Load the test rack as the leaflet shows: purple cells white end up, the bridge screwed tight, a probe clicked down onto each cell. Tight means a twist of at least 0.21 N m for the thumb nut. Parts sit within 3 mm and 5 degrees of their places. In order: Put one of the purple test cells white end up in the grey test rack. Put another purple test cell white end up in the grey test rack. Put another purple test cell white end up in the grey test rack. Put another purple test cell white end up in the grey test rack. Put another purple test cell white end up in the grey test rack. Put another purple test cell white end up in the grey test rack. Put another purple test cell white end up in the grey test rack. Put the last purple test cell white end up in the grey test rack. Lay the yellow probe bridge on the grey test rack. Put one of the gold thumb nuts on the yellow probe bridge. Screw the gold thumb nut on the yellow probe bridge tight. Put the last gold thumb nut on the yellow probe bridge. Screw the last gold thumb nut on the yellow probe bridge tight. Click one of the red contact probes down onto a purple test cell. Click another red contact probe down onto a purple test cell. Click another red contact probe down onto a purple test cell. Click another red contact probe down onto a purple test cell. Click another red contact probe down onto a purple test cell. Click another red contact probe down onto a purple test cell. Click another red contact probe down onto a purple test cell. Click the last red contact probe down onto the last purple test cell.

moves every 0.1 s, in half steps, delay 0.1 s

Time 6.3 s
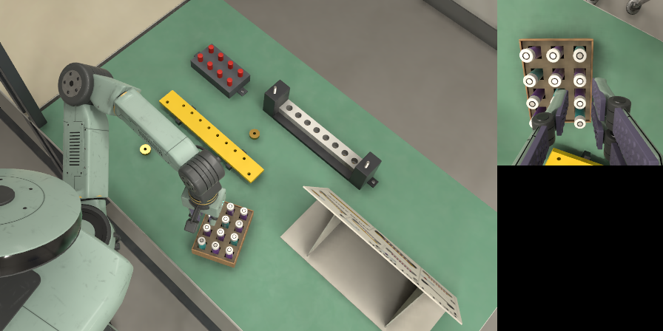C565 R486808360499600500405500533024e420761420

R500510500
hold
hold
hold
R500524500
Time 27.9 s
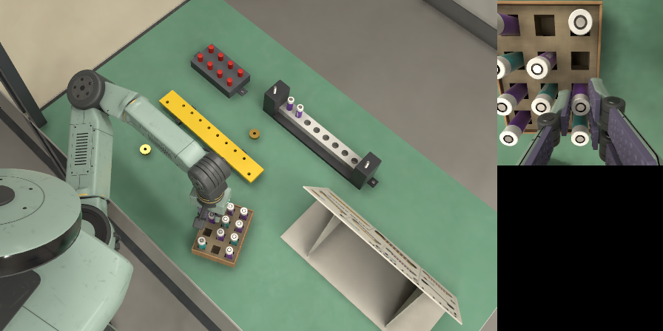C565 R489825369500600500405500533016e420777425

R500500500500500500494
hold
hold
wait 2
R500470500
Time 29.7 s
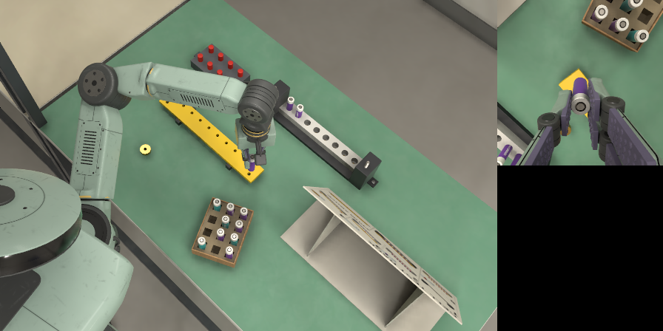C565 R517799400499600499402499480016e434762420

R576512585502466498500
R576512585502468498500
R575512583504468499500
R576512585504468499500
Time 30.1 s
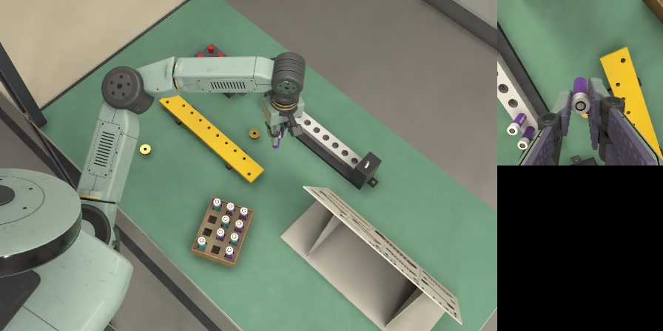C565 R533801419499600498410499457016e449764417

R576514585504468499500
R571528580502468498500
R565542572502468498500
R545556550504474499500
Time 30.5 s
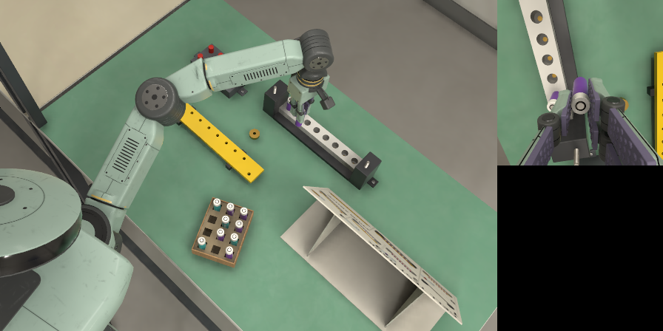C565 R549805436500600498423498437016e468768410

R525558526504480499500
R510540510504488499500
R503516505
R500504502500500500500
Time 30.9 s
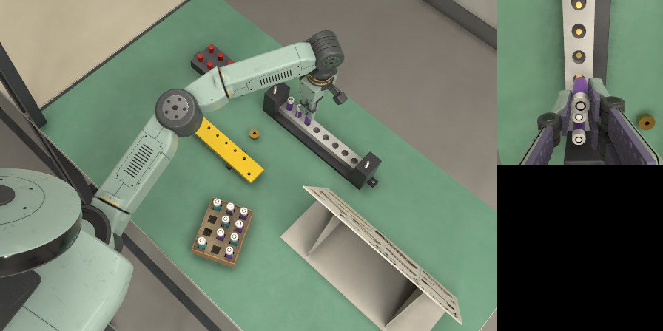C565 R554815441500600500431500427016e471772410

hold
hold
hold
R500510500
R500522500
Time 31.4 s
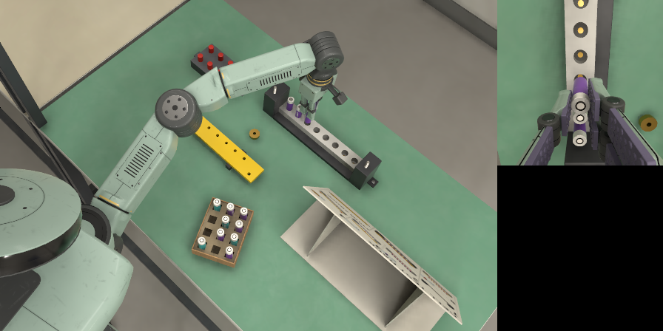C565 R553815441500600500431500427016e471773410

R500526500
R500524500
R500522500
R500524500
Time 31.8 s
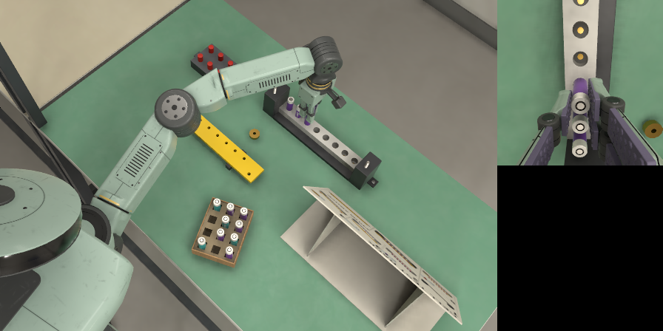C565 R553820441500600500431500427016e470775411

R500516500
R500506500
hold
hold
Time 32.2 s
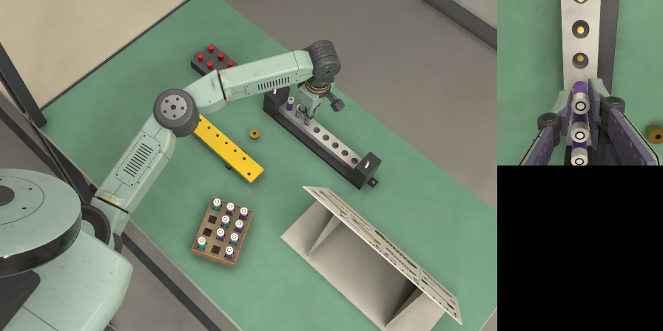C565 R553823441500600500431500427016e469776412

R500504500500500500510
R500504500500500500509
hold
hold
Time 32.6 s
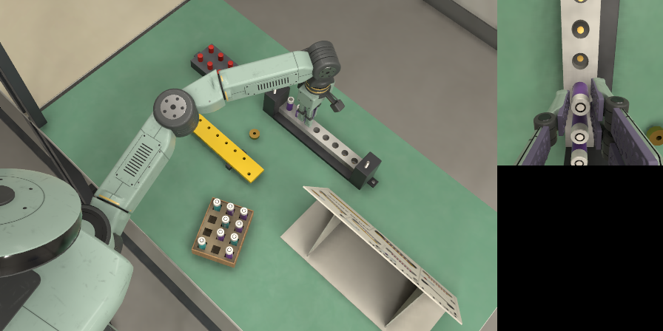C565 R553823441500600500431500427025e469776412

hold
hold
R500476500
R500450500
R500428500
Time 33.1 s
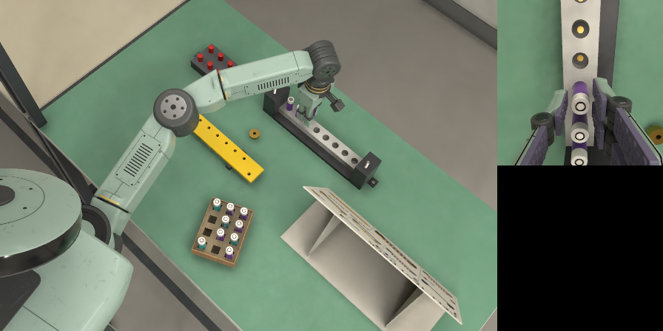C565 R553820442500600500431500427025e470774411

R502420500
R500428500
R500444498
R500472498
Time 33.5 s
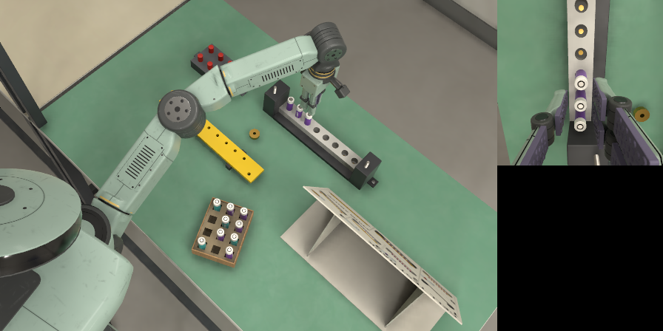C565 R553804441500600500431500427025e474767405

R500492500
hold
hold
B500499500
B502494501
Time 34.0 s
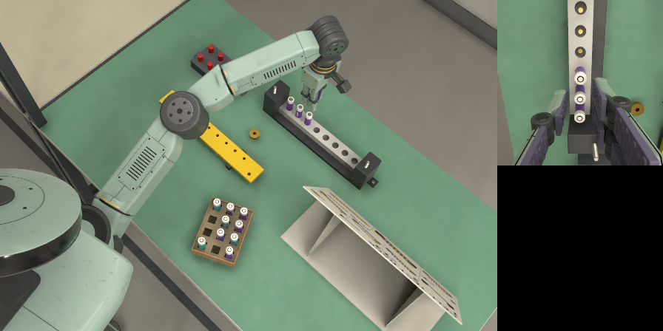C565 R553802441500600500431500427025e475767405

B505486501
B508479502
B508480502
B505488501
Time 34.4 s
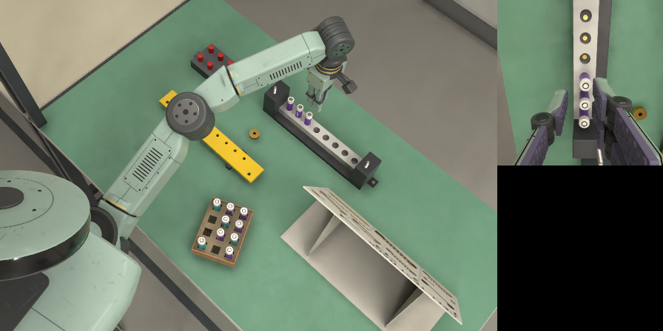C565 R560802441500600500432500427025e482767404

hold
hold
hold
hold
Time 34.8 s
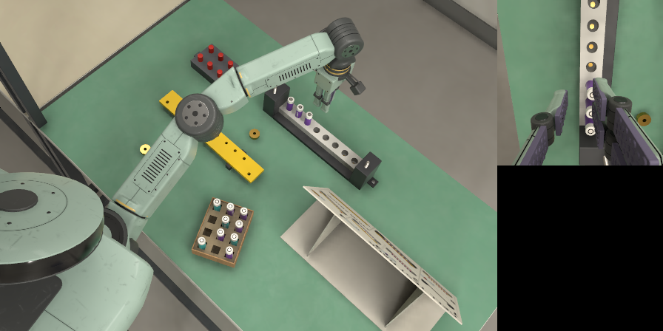C565 R561802441500600500432500427025e483767404

hold
R497500495
R481500476500496500500
R459502451500492500500
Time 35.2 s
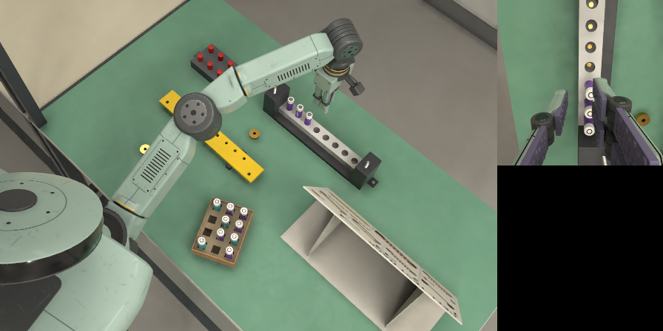C565 R560802438500600500432500426025e479766406

R441502431500490500500
R429502416498488500500
R428500414498488500500
R428502414498488502500
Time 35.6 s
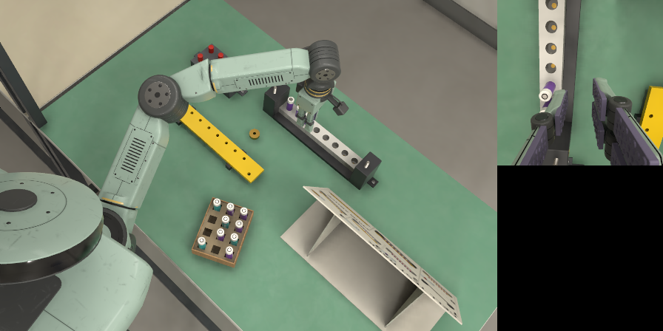C565 R546803422501600501439502421025e458763415

R428502412498488502500
R426502411498488502500
R428502414498488502500
R428502412498486502500
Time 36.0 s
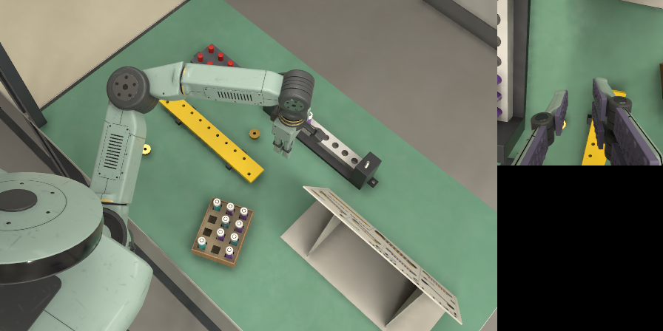C565 R531803403501600502446502416025e443759417

R426504411495486503500e454500505
R428502412495488503500e463516511
R430502414498488502500e466508505
R430502414498488502500
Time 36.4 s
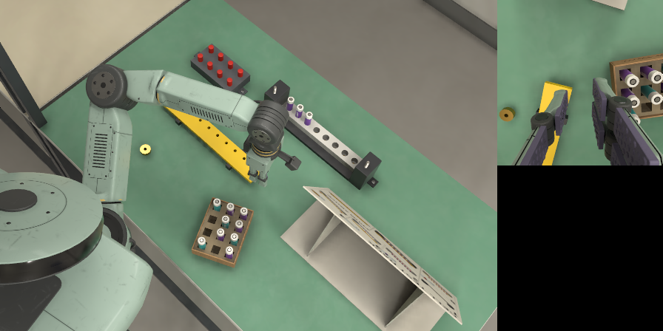C565 R516804384501600501454501411025e434759417

R426502411498488502500
R426506411498488502500e485508503
R432518415498486502500e496520509
R440532424498488502500
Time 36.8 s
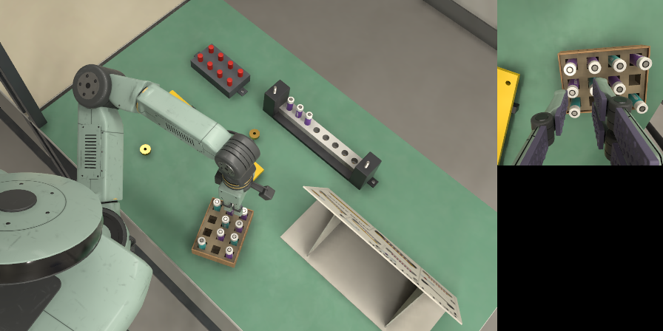C565 R501806365501600501462501407025e429760417

R458548448498490502500
R477554473498492502500e506522509
R492536490e518536514
R497516495e516534513
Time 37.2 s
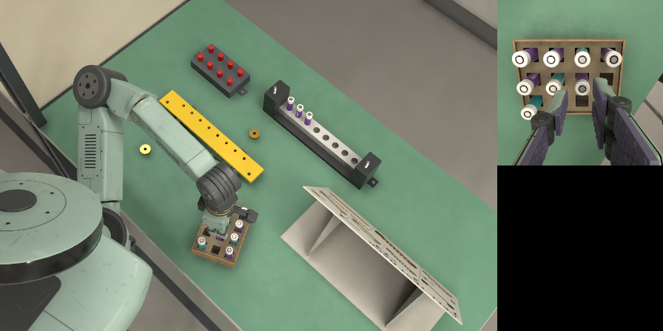C565 R495815357500600500467500405025e429763419

Re509518506
R500500500
hold
hold
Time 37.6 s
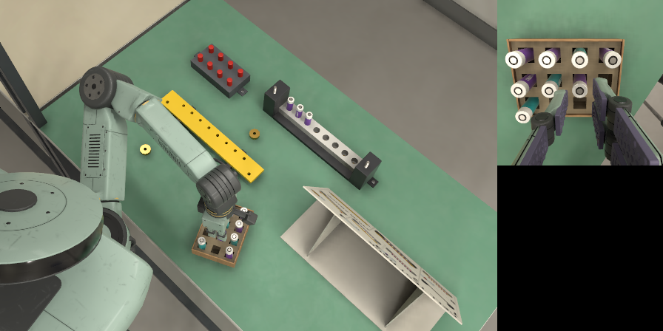C565 R495816357500600500467500405025e430765420

R500520500
R502538500
R502544500
R500538500
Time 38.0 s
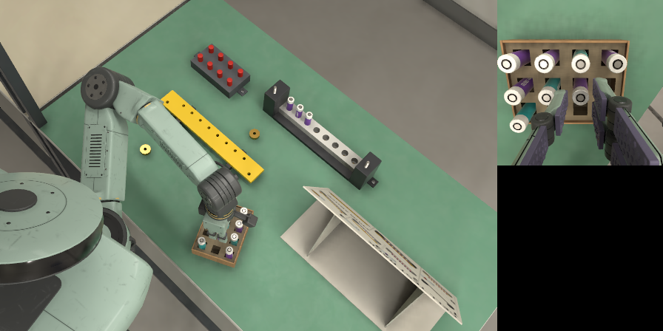C565 R495822357500600500467500405025e431768421

R498522500
R500506500
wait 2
R500500500500500500487
hold
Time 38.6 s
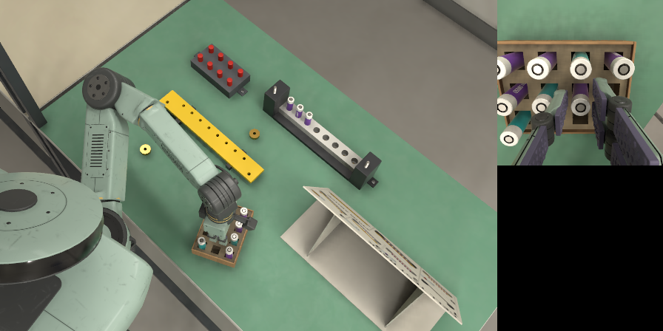C565 R495825357500600500467500405025e431769421

hold
hold
hold
hold
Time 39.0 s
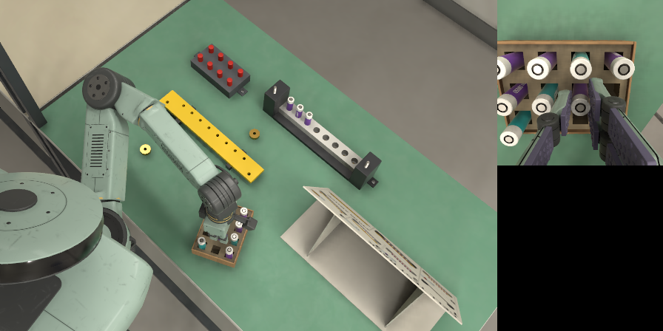C565 R495825357500600500467500405017e431769421

R500500500500500500494
hold
hold
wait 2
R500472500
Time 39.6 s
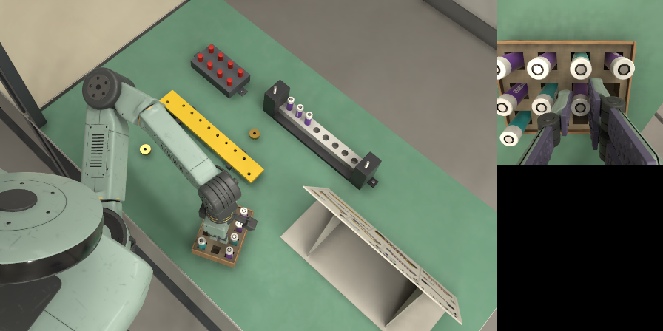C565 R495825357500600500467500405016e431769421

R500440500
R503414505502504500500
R508406512502508502500
R519406528500510502500
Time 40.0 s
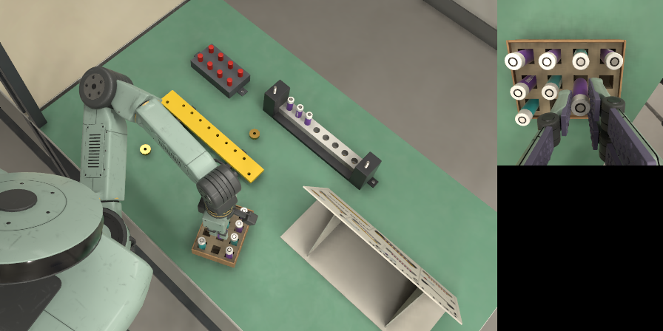C565 R495812358500600500466501406016e430763419

R531418547500510500500
R545446568500510500500
R555478581500512500500
R563498591502512500500
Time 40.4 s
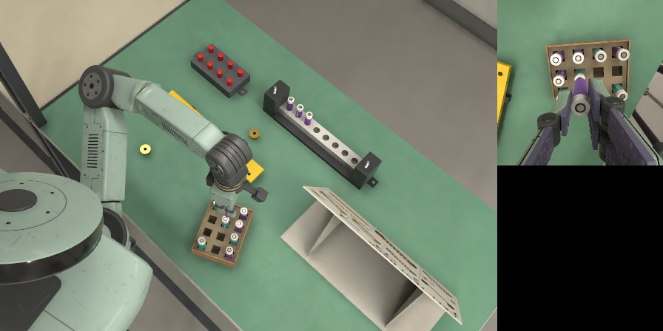C565 R503797369500600499459499409016e432763419

R565508591502512498500e512502500
R566510587502510498500e515494497
R568510587502510498500e527504499
R569512583502512498500
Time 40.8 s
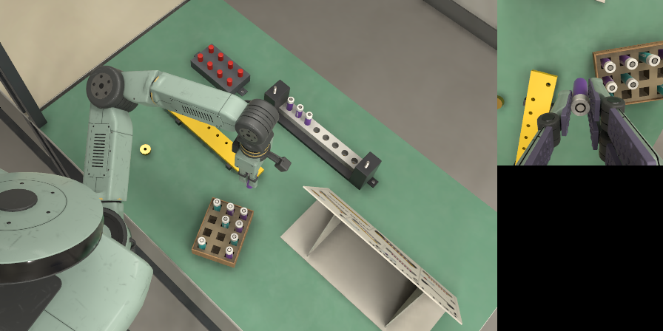C565 R516798388499600499451499413016e437765419

R571512584502512498500
R573510582502512498500
R577510581502512498500
R578512579502510498500
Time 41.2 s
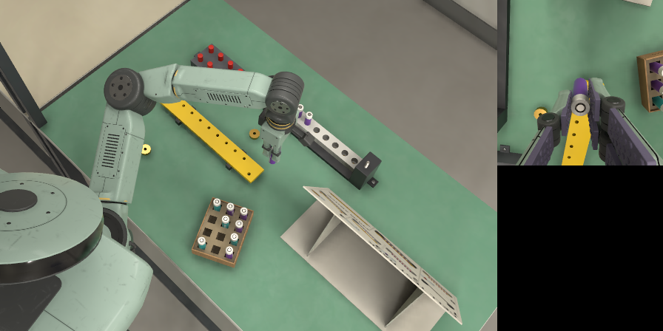C565 R531800406499600499444499417016e449768419

R578512577502510498500
R578512577502512498500
R578514577502512498500
R575528575504512499500
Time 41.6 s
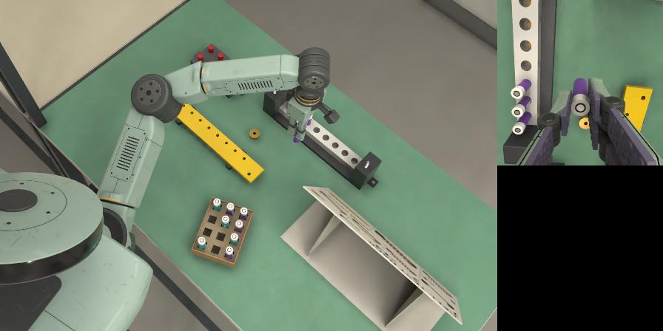C565 R547802423499600498437498422016e465769415

R566542567505510497500
R546554546503508496500
R524556523502506498500
R509536508
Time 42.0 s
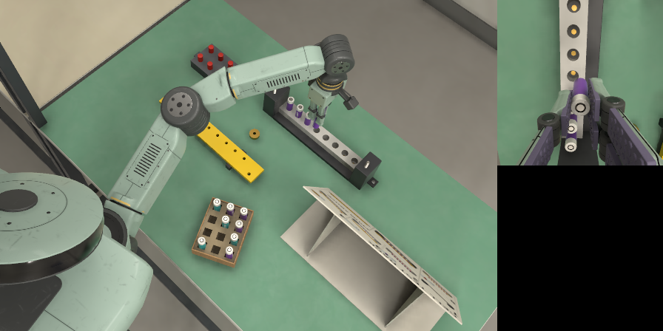C565 R559812435500600499432499427016e475775411

R504516503502502500500
hold
hold
hold
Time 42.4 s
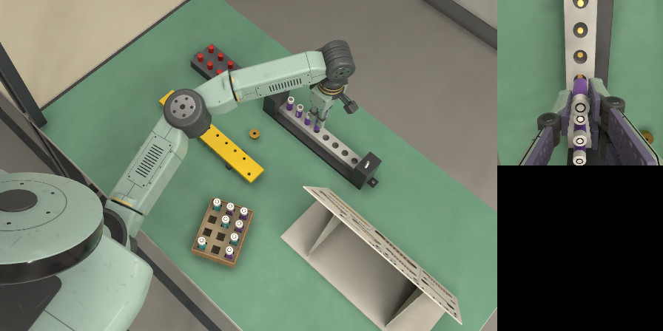C565 R560815436500600500431500427016e475775411

R500510498
R502520498
R502526500
R500524500
R500524500
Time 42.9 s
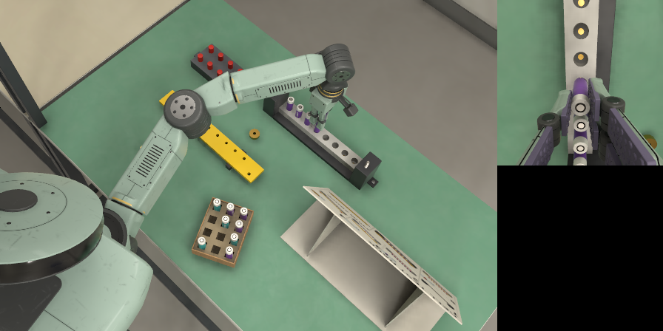C565 R560819435500600500431500427016e475778412

R500524500
R500516500
hold
hold
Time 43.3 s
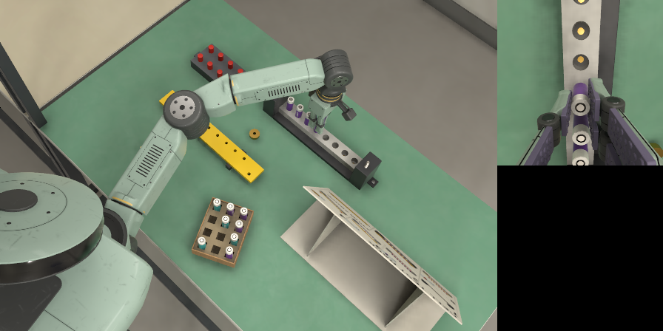C565 R560823435500600500431500427016e474779413

R500502500500500500510
R500502500500500500508
hold
hold
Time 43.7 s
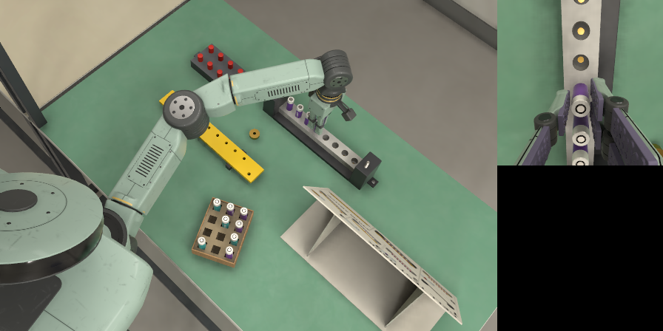C565 R560823435500600500431500427025e474779413

hold
hold
R500472500
R496442497
R483424484500496500500
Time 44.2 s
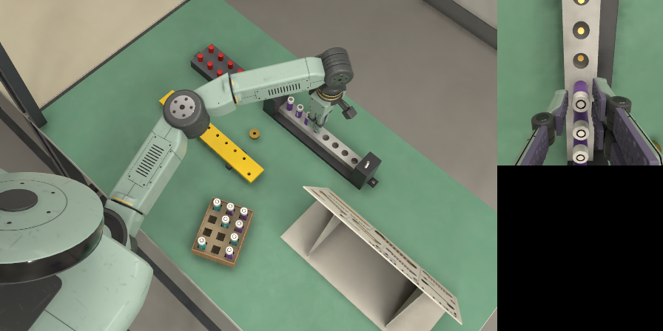C565 R560817435500600500431500427025e475777412

R464424468500492500500
R443446451500490500500
R427472438500488500500
R420490431498488500500e412482529
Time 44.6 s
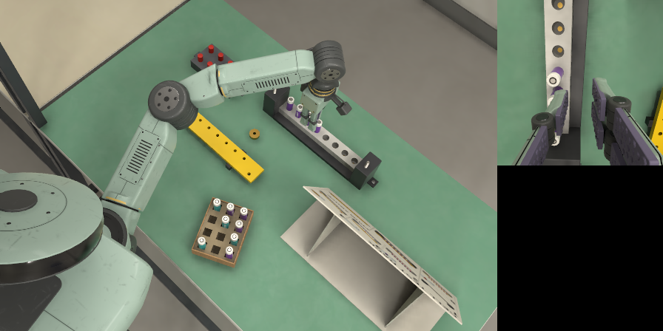C565 R549806425500600501437501423025e462770416

R420498431498490502500e414474519
R417500428498490502500
R419500426498488502500
R422500425498488502500
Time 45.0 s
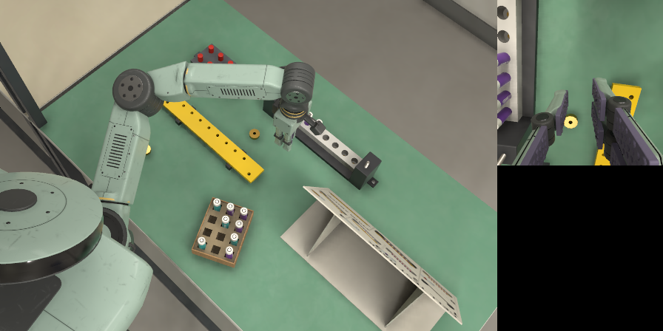C565 R532805410501600501443502418025e444766419

R424500421498488502500
R429500416498490502500
R436500413498490502500
R442500406498488502500e476498499
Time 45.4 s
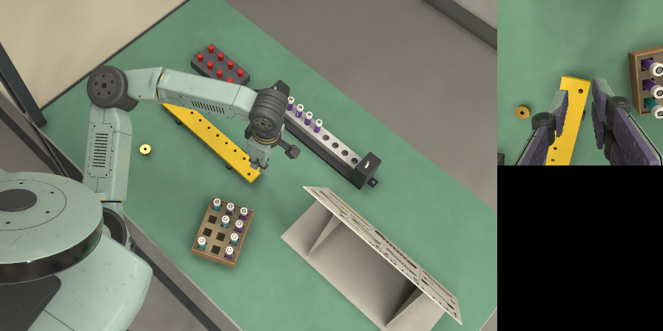C565 R517805392501600502450502414025e432763419

R448500404498488502500e488496498
R457500403498490502500
R461498400498490502500
R466498395498488502500e521474488
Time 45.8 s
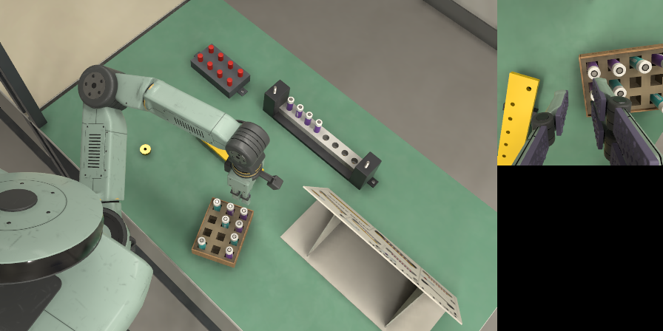C565 R507805371501600502457502410025e431759417

R470504396496488501500e538488494
R474516399496490501500e559510502
R476532407498490502500e573526505
R485548436498492502500e563540509
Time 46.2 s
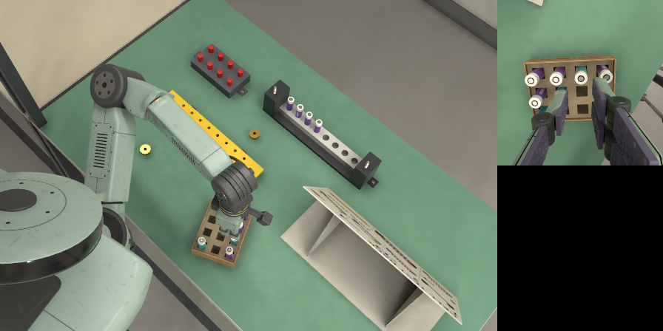C565 R501808350500600501465501407025e442759417

R492552468498494500500e535534509
R497534487498496500500e513518505
R499514496
hold
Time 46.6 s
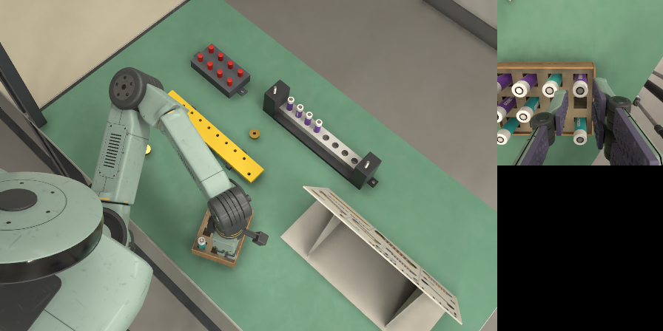C565 R500816346500600500468500405025e447764418

hold
hold
R500518500
R500538500
R502544502
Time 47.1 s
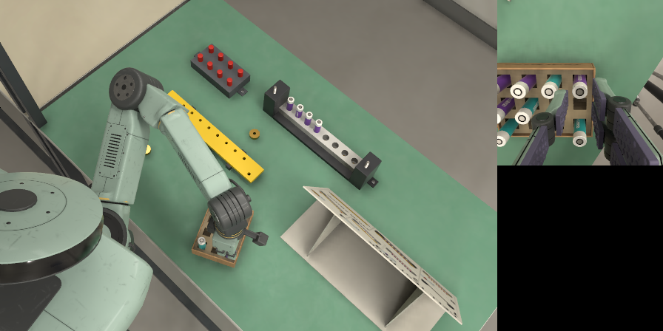C565 R501818346500600500468500405025e447765418

R500538500
R500522500
R500508500
hold
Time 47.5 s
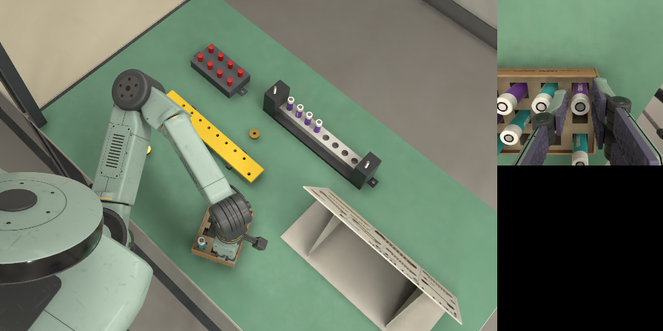C565 R501825346500600500468500405025e448767419

hold
R500500500500500500488
hold
hold
hold
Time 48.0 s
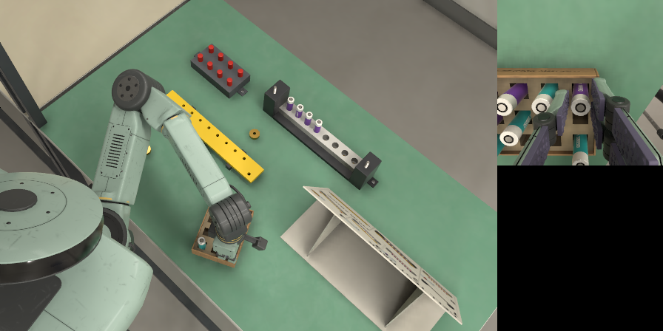C565 R501825346500600500467500405018e448767419

hold
hold
R500500500500500500494
hold
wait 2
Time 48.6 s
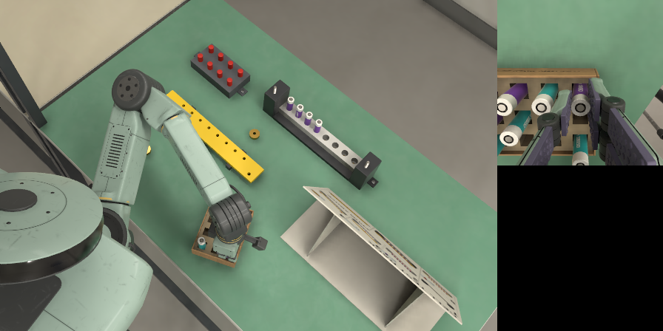C565 R501825346500600500467500405017e448767419

hold
hold
hold
R500468500
R500436502
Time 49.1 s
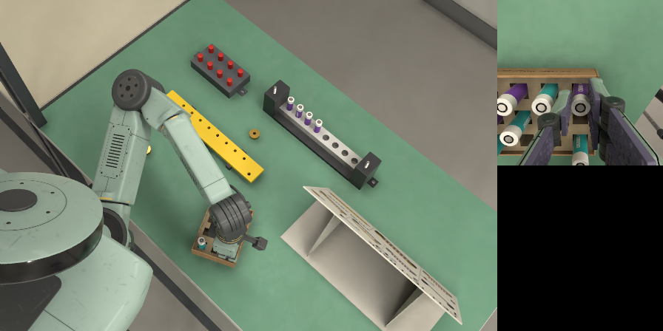C565 R501823346500600500467500405016e447766419

R502414509500504500500
R506404522500508500500
R515414548500510502500
R522430574500510502500e482514509
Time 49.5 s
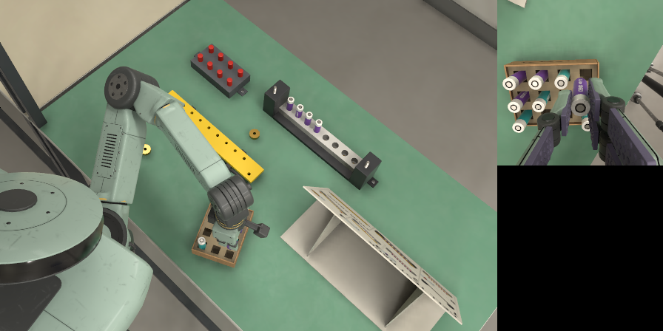C565 R502804351501600500463500407016e444762418

R528460593500510502500e475526513
R532484604502512500500e458508508
R533500607502512500500e460502504
R538508606502510498500e461492500
